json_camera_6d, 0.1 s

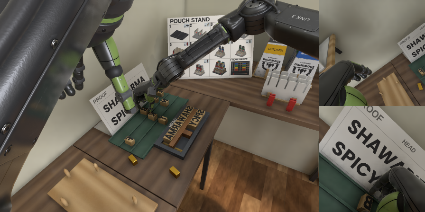R -62 6 746, 0 74 67, -90 -30 33, 20, tips 15 22 125, 15 71 126, 6 43 74, -10 40 66, -21 39 59. L -93 -17 283, 7 77 64, 85 29 -44, 96, tips 15 12 123, 21 -106 124, 4 -106 125, -13 -107 122, -28 -104 102. Base. Camera 514, -7 -77 -64
{"right": {"position": [-0.062, 0.006, 0.746], "rotation": [-0.443, 0.599, -0.667, -0.897, -0.298, 0.328], "gripper": 0.020, "thumb": [0.015, 0.022, 0.125], "index": [0.015, 0.071, 0.126], "middle": [0.006, 0.043, 0.074], "ring": [-0.010, 0.040, 0.066], "little": [-0.021, 0.039, 0.059]}, "left": {"position": [-0.093, -0.017, 0.283], "rotation": [0.524, -0.571, 0.632, 0.849, 0.291, -0.441], "gripper": 0.096, "thumb": [0.015, 0.012, 0.123], "index": [0.021, -0.106, 0.124], "middle": [0.004, -0.106, 0.125], "ring": [-0.013, -0.107, 0.122], "little": [-0.028, -0.104, 0.102]}, "base": [0.000, 0.000, 0.000]}

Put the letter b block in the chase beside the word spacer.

{"right": {"position": [-0.063, 0.010, 0.748], "rotation": [-0.442, 0.599, -0.668, -0.897, -0.298, 0.327], "gripper": 0.020, "thumb": [0.016, 0.022, 0.125], "index": [0.015, 0.071, 0.126], "middle": [0.006, 0.043, 0.073], "ring": [-0.010, 0.040, 0.066], "little": [-0.021, 0.039, 0.059]}, "left": {"position": [-0.093, -0.017, 0.283], "rotation": [0.524, -0.572, 0.631, 0.849, 0.291, -0.441], "gripper": 0.096, "thumb": [0.015, 0.012, 0.123], "index": [0.021, -0.106, 0.124], "middle": [0.004, -0.106, 0.125], "ring": [-0.013, -0.107, 0.122], "little": [-0.028, -0.104, 0.102]}, "base": [0.000, 0.000, 0.000]}
